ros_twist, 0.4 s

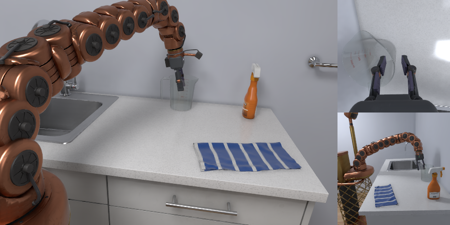R 743 -278 1032, 11 -21 -97, -99 1 -11, 40. Camera -277 -361 1313, 92 12 -37, 14 -99 4

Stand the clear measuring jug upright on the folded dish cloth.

twist: {linear: {x: -0.004, y: 0.000, z: -0.001}, angular: {x: 0.00, y: 0.00, z: 0.00}}
gripper: {position: 0.000}
